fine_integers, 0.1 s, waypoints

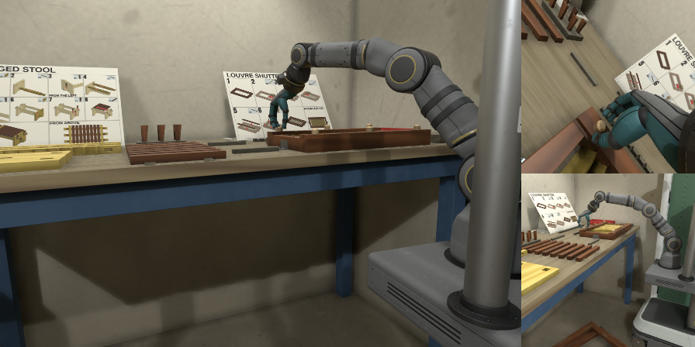R 600 213 864, 0 0 -100, 97 26 0, 31, tips 13 17 105, 18 61 105, 4 61 105. Base. Camera -389 582 893, 94 -29 -17, -30 -95 -2
59999,21264,86369,19108,24920,-35,3138,1277,1725,10463,1789,6128,10486,352,6119,10501,0,0,0

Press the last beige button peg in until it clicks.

59957,21291,85874,19111,24909,-9,3063,1297,1638,10377,1783,6041,10481,357,6027,10501,-11,1,5
